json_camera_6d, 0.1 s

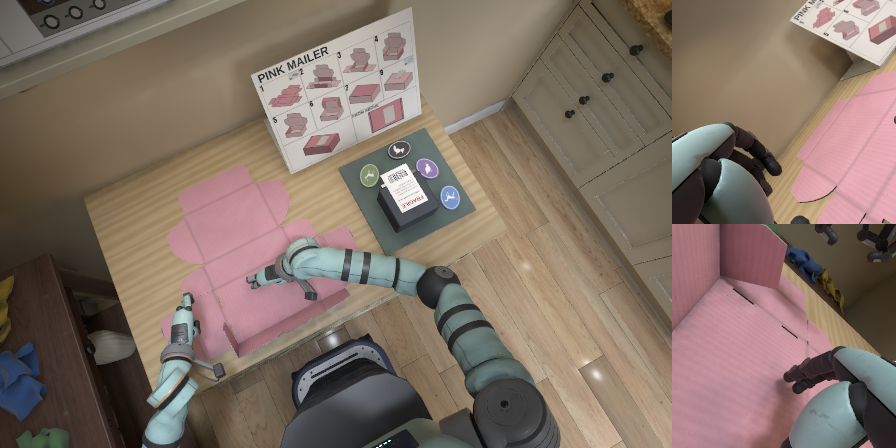R -162 148 1047, -2 27 96, -99 14 -6, 81, tips 13 -10 103, 18 89 104, 3 89 106. L -320 196 931, -6 -13 99, 17 98 14, 25, tips 13 -13 91, 13 -64 92, 5 -37 62. Base. Camera 1940, 0 -27 -96
{"right": {"position": [-0.162, 0.148, 1.047], "rotation": [0.147, 0.953, -0.265, -0.989, 0.136, -0.060], "gripper": 0.081, "thumb": [0.013, -0.010, 0.103], "index": [0.018, 0.089, 0.104], "middle": [0.003, 0.089, 0.106]}, "left": {"position": [-0.320, 0.196, 0.931], "rotation": [0.984, -0.174, 0.039, 0.167, 0.976, 0.137], "gripper": 0.025, "thumb": [0.013, -0.013, 0.091], "index": [0.013, -0.064, 0.092], "middle": [0.005, -0.037, 0.062]}, "base": [0.000, 0.000, 0.000]}

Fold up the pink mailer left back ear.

{"right": {"position": [-0.164, 0.151, 1.047], "rotation": [0.055, 0.962, -0.268, -0.998, 0.048, -0.034], "gripper": 0.081, "thumb": [0.013, -0.010, 0.103], "index": [0.018, 0.089, 0.104], "middle": [0.003, 0.089, 0.106]}, "left": {"position": [-0.324, 0.199, 0.934], "rotation": [0.993, -0.116, 0.019, 0.112, 0.982, 0.152], "gripper": 0.021, "thumb": [0.013, -0.017, 0.090], "index": [0.014, -0.062, 0.091], "middle": [0.005, -0.037, 0.062]}, "base": [0.000, 0.000, 0.000]}
